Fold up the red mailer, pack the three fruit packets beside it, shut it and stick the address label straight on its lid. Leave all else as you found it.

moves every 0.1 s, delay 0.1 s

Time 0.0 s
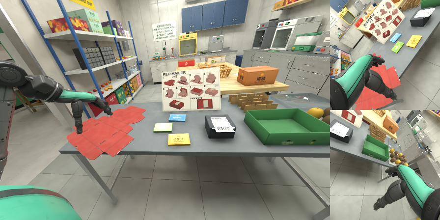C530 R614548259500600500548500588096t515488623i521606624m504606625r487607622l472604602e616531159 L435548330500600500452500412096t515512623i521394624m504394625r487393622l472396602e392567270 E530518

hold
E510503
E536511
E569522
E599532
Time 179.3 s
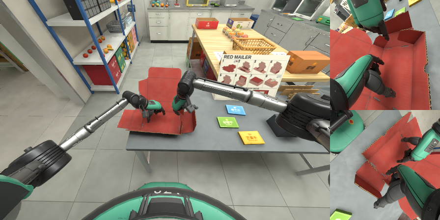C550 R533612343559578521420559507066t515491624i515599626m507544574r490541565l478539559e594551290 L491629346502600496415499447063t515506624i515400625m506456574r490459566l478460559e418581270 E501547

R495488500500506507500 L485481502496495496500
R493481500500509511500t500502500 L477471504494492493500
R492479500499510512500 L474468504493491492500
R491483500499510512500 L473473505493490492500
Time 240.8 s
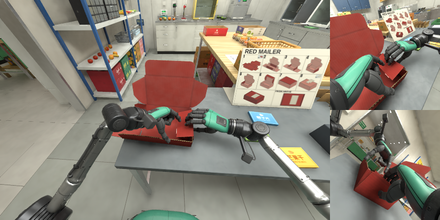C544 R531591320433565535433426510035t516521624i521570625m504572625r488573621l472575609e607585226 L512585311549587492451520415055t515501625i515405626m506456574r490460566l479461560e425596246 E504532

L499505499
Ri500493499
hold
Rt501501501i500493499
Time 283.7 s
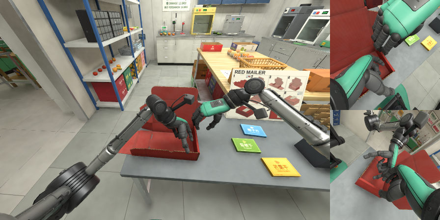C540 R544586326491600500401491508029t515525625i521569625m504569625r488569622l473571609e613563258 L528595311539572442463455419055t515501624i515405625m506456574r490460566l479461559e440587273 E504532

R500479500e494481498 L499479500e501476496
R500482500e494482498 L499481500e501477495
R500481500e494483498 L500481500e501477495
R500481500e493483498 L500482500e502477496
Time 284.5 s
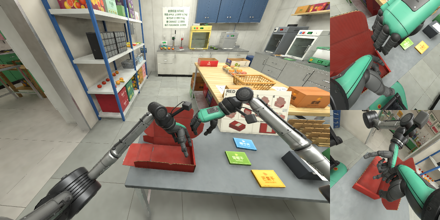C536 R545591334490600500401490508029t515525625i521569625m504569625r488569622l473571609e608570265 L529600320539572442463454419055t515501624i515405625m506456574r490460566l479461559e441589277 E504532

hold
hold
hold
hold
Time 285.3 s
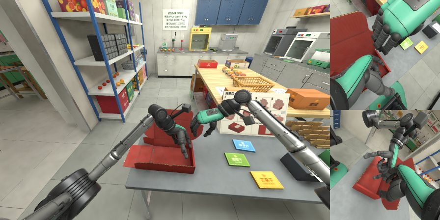C536 R545593335491600500401491508031t515523625i521571626m504567624r488568621l473571609e607572265 L529601320539571442463454419055t515501624i515405625m506456574r490460566l479461559e441590277 E504532

Rt501471497i496526496m502483460r502476456l506469463
Rm501494475r501490461l504482458
Rt500492498m500500488l501496473
Ri499508497m500501494r500501494l499502489
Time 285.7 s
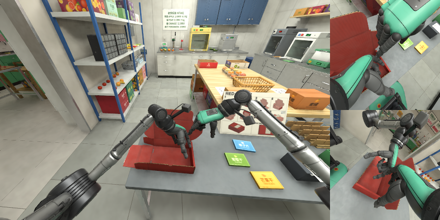C536 R545593335491600500401491508065t516491624i516600625m506542580r490539576l479537573e607572265 L528601320539571442463454419055t515501624i515405625m506456574r490460566l479461559e441589277 E504532

Ri499508497r500500498l500500498 Li500501501
Ri499509497r500500498l500500498
Ri499509497r500500498
Ri499509496r500501499l501500498 E497511
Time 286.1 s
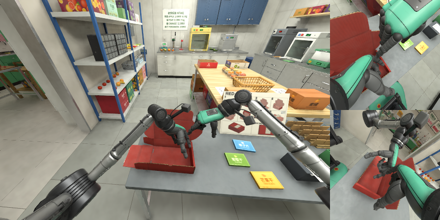C536 R545593334491600499401491508070t515488623i516602625m506544574r490539567l478539562e607572265 L528601320539571442464454419055t515501624i514405626m506456574r490460566l479461559e441590277 E504532

Ri499509496r500501499l500500498 Li501500500 E492533
Rl500500499 E487554
Ri499506498 E486559
Ri499504499 E490543
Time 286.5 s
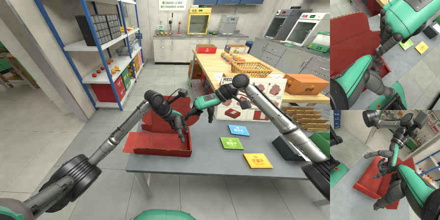C544 R541590338491600499401491504070t515488623i515603623m506544574r490540566l478539560e606568270 L525598323541571443466454418055t515501624i515406626m506456574r490460566l479461559e439586276 E502540

Ri499503499
Ri499501500
Ri499500500
Ri499499500
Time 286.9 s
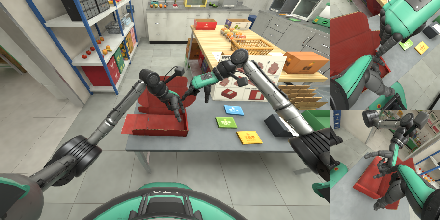C550 R538587340491600499400491502070t515488623i515602624m506544574r490540566l478539560e605566274 L523596325543571444468454417055t515501624i515405626m506456574r490460566l479461559e438584277 E500547

Ri499499500
Ri499499500 Li501500499
Ri499499501
Ri500498501
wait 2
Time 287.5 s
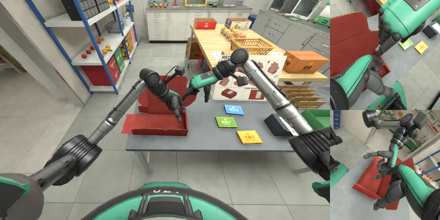C550 R538587340491600499400491502068t515488623i515597626m506544574r490540566l478539560e604566274 L523596325542571444468454417055t515501624i516405625m506456574r490460566l479461559e438584277 E500547

Li500500501
hold
hold
Li499501500
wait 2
Ri500506499
Ri500508498
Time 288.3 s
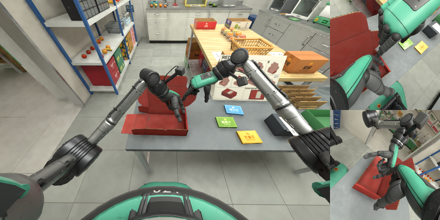C550 R538587340491600499400491502067t515488623i515596626m506544574r490540566l478539560e604566274 L523595325542571444468454417054t515501624i515406625m506456574r490460566l479461559e438584277 E500547

Ri500509498
Ri500509497
Ri500509497 Li501499500
Ri500510497
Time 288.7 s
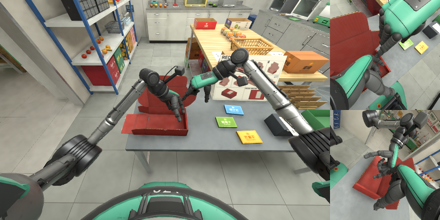C550 R538587340491600499400491502069t515488623i515600625m506544574r490540566l478539560e604566274 L523595325542571444468454417054t515501624i514406625m506456574r490460566l479461559e438584277 E500547

Ri500510496
Ri500510496
Ri500510496
Ri500511496
Ri500512495
hold
Ri501512495
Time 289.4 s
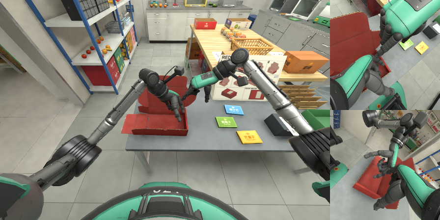C550 R539587340491600499400491502070t515488623i515603624m506544574r490540566l478539560e605566274 L523595325543571444469454417055t515501624i515405625m506456574r490460566l479461559e438584276 E500547

R496500499500502500500t500505501i500501500 L496500500502500500500t500496500i500504500
R489502499500507498500t500506501i500499500 L478500503508497500500t500494497i500510492
R483504498500512497500t500505501i500498501 L460501506513493500500t500490490i500512487
R481505498500514496500i500496501 L451501507515491500500t501488483i501512483
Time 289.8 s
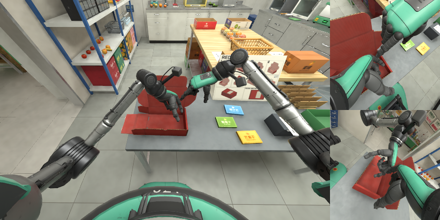C550 R537588340492600499401492506067t515492624i515605624m506543574r490540566l478539560e604566274 L519596326544574449471458414048t515497624i515411624m506456574r490460566l479461559e434585274 E500547

R481505498500514496500i500497501 L450501507516491500500t501490485i500503492
R482505498500514496500i500497501 L452502507516491500500t500495492i501503495
R483510499500515496500 L455506508515491499500t499498500i500502500
R482524500500515498500 L460515510516493499500t500501500i500500499
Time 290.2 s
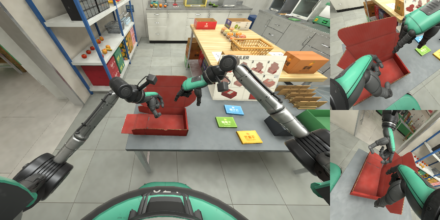C550 R530590340497600500403497524063t515494624i515601625m506543574r490540566l478539560e604568274 L501596330549582471481477404031t516485608i515421609m506456574r490460566l479461559e417587261 E500547

R481536501500515499500 L464523512517495500500t500497499i500502500m500500499
R482541501501516500500 L466527513518495500500t501492497i501506498m500500497r500500498l500499498
R481542501501516500500 L466528514518495500500t501487497i502511497r500500497l501500497
R481542500501515500500 L466528513518495500500t500501500i500499500m500500499r500500499l501500500
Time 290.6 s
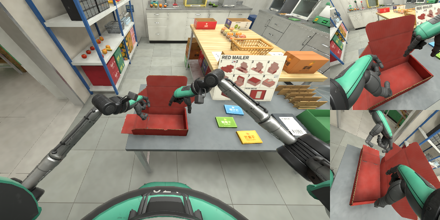C550 R522601340500600499411501545063t515494624i515600625m506543574r490540566l478539560e600573272 L484604335551586496491501400028t516483607i516423609m506456574r490460566l479461559e407586245 E500547

R484540500501514500500 L470525511516495500500t500507501i499494501m500500502r500500502l500500502
R491536500 L483515506510497500500i499493501r500500502l500500502
R497532500 L495505502t500504500
R501530501
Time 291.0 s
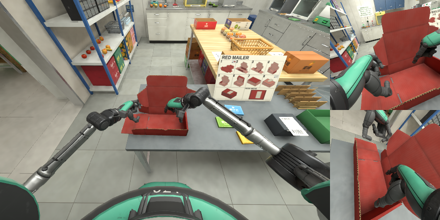C550 R515620340500600500423500563063t515494624i515600625m506543574r490540566l478539560e595580268 L471615341551583521497526403028t516483607i516423608m506456574r490460566l479461559e404585234 E500547

R501529500
R500529500
R500527500
R500521500
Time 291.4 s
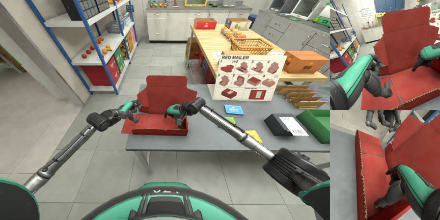C550 R515633340500600500422500563063t515494624i515600625m506543574r490540566l478539560e593583266 L470615341551583522498526404029t516483607i516423608m506456574r490460566l479461559e404586233 E500547

R500513499
R501505500
hold
hold
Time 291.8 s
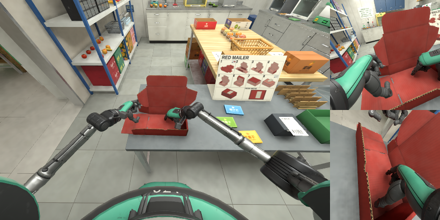C550 R515638341500600501422500563063t515493624i515600625m506543574r490540566l478539560e592585265 L470615341551583522498526404029t516483607i516423608m506456574r490460566l479461559e404586234 E500547

R501503500
R501505500
R501507499
R501510499
R501513499
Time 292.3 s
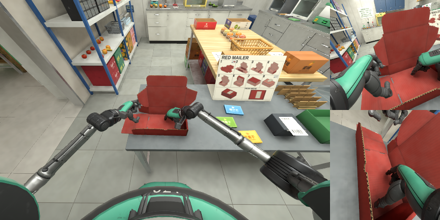C550 R515639341500600501422499563064t515493624i515599626m506543574r490540566l478539560e592585265 L471615341551583522498526404029t516483607i516423608m506456574r490460566l479461559e404586234 E500547

R502514499t501503501
hold
Ri500502499
Rt501505501
hold
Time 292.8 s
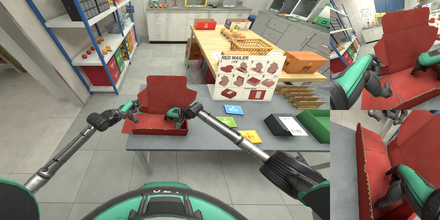C550 R514639342500600502422499563064t515491624i515598626m506543574r490540566l478539560e591585266 L471615342551583522498527404029t516483607i516423608m506456574r490460566l479461559e404586234 E500547

R503516498i500502499 L500500510
R503517499t501506502i500502500 L500500521
R503518499t501507502 L500500528
R503519499i501503500 L501501530
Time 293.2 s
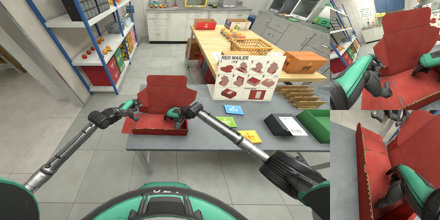C550 R514639342500600502422499563065t514491624i514599625m506543574r490540566l478539560e591585266 L471615345551583522498527404029t516483607i516423608m506456574r490460566l479461559e405586238 E500547

Rt502508502 L501501531
Rt501506502i501500500 L501500531
R503519498t501511502i501493501m500500498r500500498l501500498 L500500523i500499500
Rt501518503i501485502m500500497r500500497 L500501511
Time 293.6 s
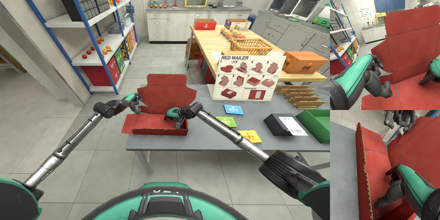C550 R514639342500600502422499563065t515491624i515599626m506543574r490540566l478539560e591585266 L471614357551583522498526404028t516483607i516424608m506456574r490460566l479461559e408586248 E500547

R503519498498501499500t501523504i501480503m500500497r500500497l501500497
Rt501520504i501482503m500500497r500500497l501500497
R504519498t501519503i501485502m500500497r500500497 L500501503
Rt502520503i501483502m500500497r500500497l501500498 L500501503
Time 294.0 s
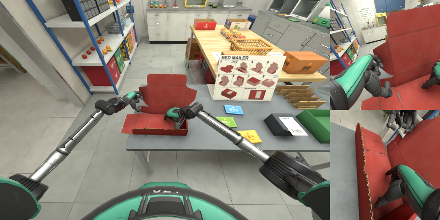C550 R514639342499600502423498564064t514492624i515598626m506544571r490540563l479539557e591585266 L471614359551583522498527404029t516483607i516423608m506456574r490460566l479461559e409586250 E500547

Rt502523503i501480502m500500497r500500497l500500498 L496501499
Rt502522503i501482502m500500497l500500498 L489502494i500498500
Rt501520503i500485502m500500497r500501497l500500498 L483507495
Rt501517503i500487502m500500497l500501498 L479513500
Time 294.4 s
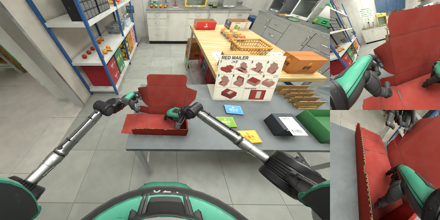C550 R514639342499600502423498564065t514491624i515597626m506544567r490540559l479539554e591585266 L468614358551583522498527404029t516483607i516423608m506456574r490460566l479461559e407586248 E500547

Rt501515503i500489502 L477517504i500501500
Rt502513503i501491502m500501498r500501499l500501499 L477518505
Ri501492502l500501499 L484521512494500501500
Ri501491502m500501499r499501499l500501499 L493525521487500501500
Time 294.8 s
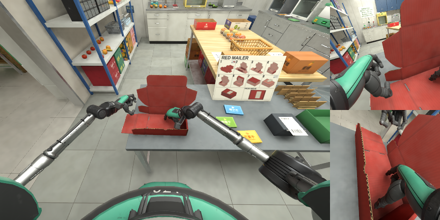C550 R514639342499600502423498564065t514491624i514597626m506544564r490541557l479540552e591585266 L459620358551583522498527404029t516483607i516422608m506456574r490460566l479461559e402582246 E500547

Rt501517503i501487502r499501499l500501499 L500527526483500500500
R504520498t501524503i501480502r499502499l500501500 L501527526482500501500
Rt501529503i501475502 L501519518488500501500
Rt501528503i501477502 L501508509495500501500
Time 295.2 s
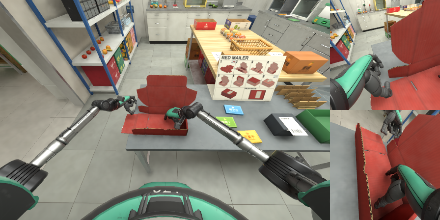C550 R514639342499600502423498564065t514491624i515597626m506545563r490542556l478541551e591585266 L457630364551586506497508400029t516483607i516423608m506456574r490460566l479461559e408582260 E500547

Rt501525503i501480502
Rt501522503i501483502 L500501502
Rt502520503i501485502
Rt502518503i501487502
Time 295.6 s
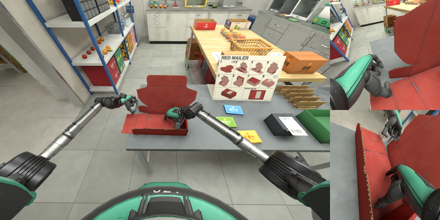C550 R514639342499600502423498564064t513491624i514597626m506545563r489543556l478542551e591585266 L458633367550587499497501400029t516483607i516423608m506456574r490460566l479461559e410581263 E500547

Rt502517503i501488502
Rt502516503i501489502 L500503504
Rt502515503i501490502
hold
Rt501516503i501489502
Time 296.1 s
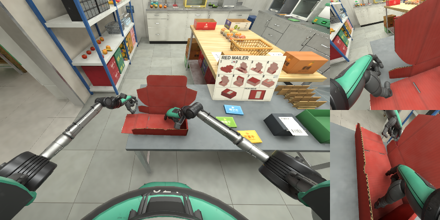C550 R514639342499600502423498564065t514491624i514597626m506545563r489543556l478542551e591585266 L458633368550587499497501400029t516483607i516423608m506456574r490460566l479461559e411581264 E500547

Rt501520503i501485502
Rt501524503i501481502 L502502501
L513501494
Rt501523503i501482502 L523500487
Rt501522503i501484502 L516500483
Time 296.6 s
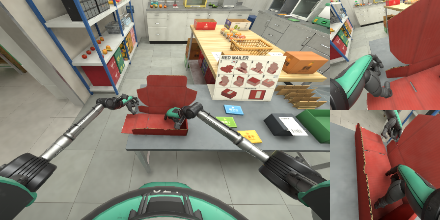C550 R514639342499600502423498564065t514491624i514596626m506545563r489543556l478542551e591585266 L460633366550587499497501400029t516483607i516423608m506456574r490460566l479461559e411582263 E500547

Rt502520503i501485502 L504501481
Rt502519503i501486502 L499502480
Rt501518503i501487502 L501503479
Rt501517503i501488502 L506504478
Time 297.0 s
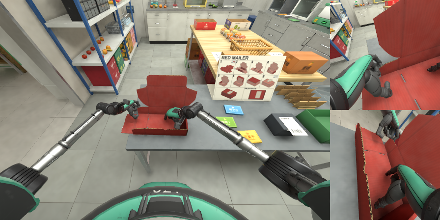C550 R514639342499600502423498564065t514491624i514597626m506545563r489543556l478542551e591585266 L464633357549587500497501400029t516483607i516422608m506456574r490460566l479461559e407583256 E500547

Rt502516503i501489502 L511506478
L517507480
Ri501490502 L520507484m500500501
Rt502517503i501488502 L522507488i500501500
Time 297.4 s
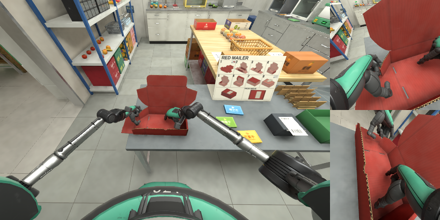C550 R514639342499600502423498564065t514491624i514597626m506545563r489543556l478542551e591585266 L468634348550587500498501400029t516483607i516422607m506456574r490460566l479461559e405584248 E500547

Rt501519503i501486502 L524507493
Rt501523503i501482502 L525506497
L524504500
Ri501483502 L515502502
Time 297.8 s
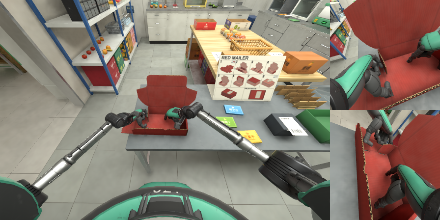C550 R514639342499600502423498564064t514491624i514596626m506545563r489543556l478542551e591585266 L479636343550587499497501400029t516483607i516423607m506457575r490460566l479461559e410588246 E500547

Rt501521503i501484502 L503501503
Rt502519503i501486502 L489500502
Rt502518503i501487502 L478499502
Rt502517503i501488502 L473497504
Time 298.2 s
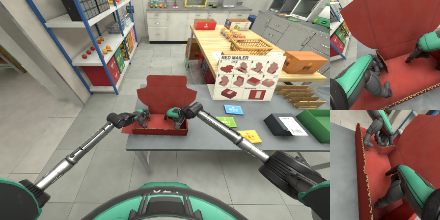C550 R514639342499600502423498564064t514491624i514597626m506545563r489543556l478542551e591585266 L478636343550587499497501400029t516483607i516423607m506457575r490460566l479461559e411589247 E500547

Rt501516503i501489502 L472496505
L466498499
L460499493
Rt501517503i501488502 L465497498
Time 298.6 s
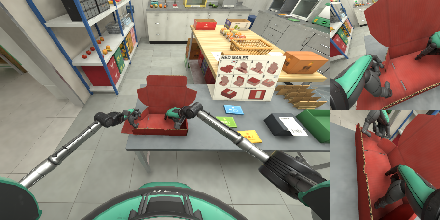C550 R514639342499600502423498564064t514491624i515597626m506545563r489543556l478542551e591585266 L466635343550587499497501400029t516483607i516423607m506457575r490460566l479461559e403583244 E500547

Rt501519503i501486502 L475496504
Rt502520503i501485502 L487498493e486486492
L495500475
L498502464
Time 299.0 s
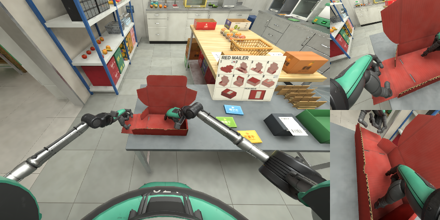C550 R514639342499600502423498564065t514491624i515596626m506545563r489543556l478542551e591585266 L455633338550587499497501400029t516483607i516423607m506457575r490460566l479461559e395577241 E500547

Rt501519503i501487502 L500502465
Rt501518503i501487502 L508502480
Rt502517503i501488502 L517502495
Rt502516503i501489502 L521502502499500500500
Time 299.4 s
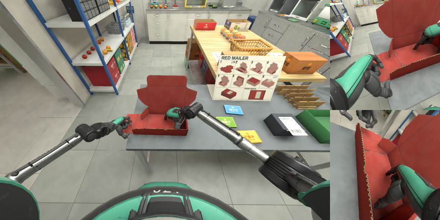C550 R514639342499600502423498564064t514491624i514597626m506545563r489543556l478542551e591585267 L457633326550587500497501400029t516483607i516423607m506457575r490460566l479461559e390572232 E500547

L520501506
L513501517
Rt501517503i500488502 L506502528
Rt501518503i501486502 L506504531
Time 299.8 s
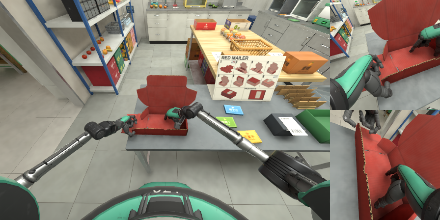C550 R514639342499600502423498564064t514492624i515597626m506545563r489543556l478542551e591585266 L464633330550587499497501400029t516483607i516423607m506457575r490460566l479461559e395578234 E500547

Rt501519503 L510505529
Rt501520503i501485502 L516506524
L520506520
Rt502518503i501486502 L523507515i500499500
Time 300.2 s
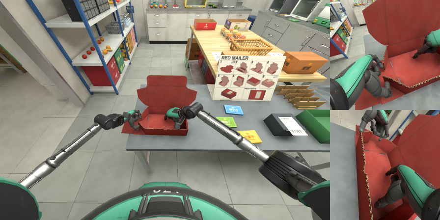C550 R514639342499600502423498564064t514491624i514597626m506545563r489543556l478542551e591585266 L469635341550587499497500400029t516484607i516423607m506457575r490460566l479461559e402583243 E500547

Ri501488502 L524507510
Rt502517503 L525506505
Rt501516503i501489502 L522504503
L514503502
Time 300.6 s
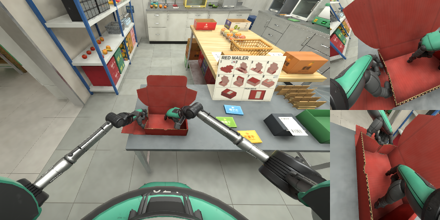C550 R514639342499600502423498564064t514491624i514597626m506545563r489543556l478542551e591585266 L479637344550587499497501400029t516483607i516423607m506457575r490460566l479461559e410588247 E500547

L504502501
Rt501518503i501487502 L490501503
Rt501520503i501485502 L478499504
L473497502
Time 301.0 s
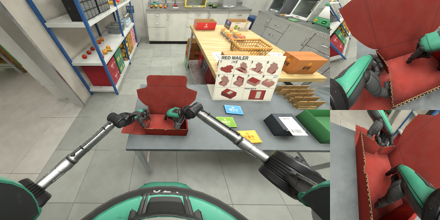C550 R514639342499600502423498564064t514491624i515596626m506545563r489543556l478542551e591585266 L479637344550587499497501400029t515483607i516423607m506457575r490460566l479461559e411589247 E500547

L473496501
L468498509
L466500518
Rt502518503i501487502 L477501516
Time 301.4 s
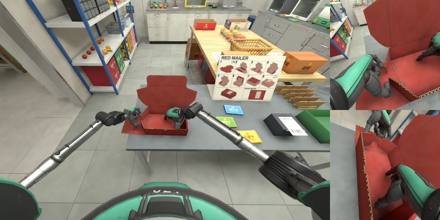C550 R514639342499600502423498564064t514492624i514597626m506545563r489543556l478542551e591585266 L465635346550587499497501400029t516483607i516422607m506457575r490460566l479461559e404584246 E500547

hold
Rt502517503i501488502 L499502502
Rt501517503 L500501502
L500501502t499503503i499497503
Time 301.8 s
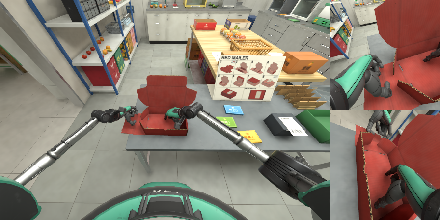C550 R514639342499600502423498564064t514491624i515597626m506545563r489543556l478542551e591585266 L461635348550587499497501400029t516483607i516422607m506457575r490460566l479461559e402582248 E500547

L499497500500500506500t499508510i499492511
L498494497501500511500t499511515i499490517
L497492496501500514500t500514513i500486513
L496492495501500514500t500510508
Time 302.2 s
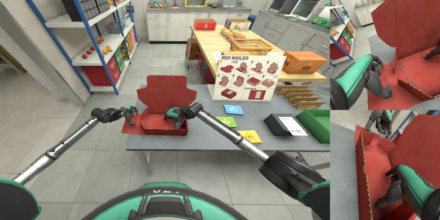C550 R514639342499600502423498564064t514491624i515597626m506545563r489543556l478542551e591585266 L460633346541591501497502400044t515493619i515411622m506457575r490460566l479461559e401581247 E500547

L496491495501499514500t503506503
L498494496501499513500t500502501
L504507498501500509500t500502500
L508518500t498502500
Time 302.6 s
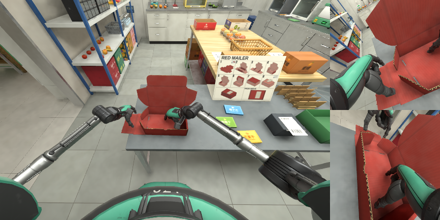C550 R514639342499600502423498564064t514491624i515597626m506545563r489543556l478542551e591585266 L458630344522598503498504400055t516501625i515404625m506457575r490460566l479461559e401581246 E500547

L507516501t499501500
hold
hold
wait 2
L512503502
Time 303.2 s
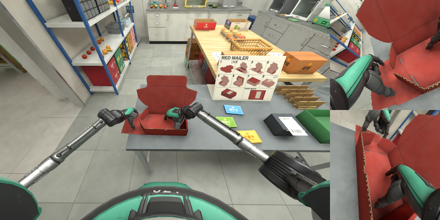C550 R514639342499600502423498564064t514491624i515597626m506545563r489543556l478542551e591585266 L460635343521598503497504400057t515502624i515404625m506457575r490460566l479461559e403583246 E500547

L525504502
L532503502
L531502501499500500500
L530502502
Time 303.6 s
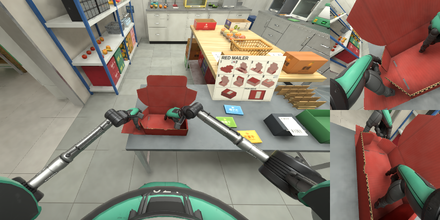C550 R514639342499600502423498564064t514491624i514597626m506545563r489543556l478542551e591585266 L467635343521598503497504400057t515502624i515404625m506457575r490460566l479461559e409587248 E500547

L529502502e517508509
L530502501i500499500e517507508
L531502502t503500500
L529502507
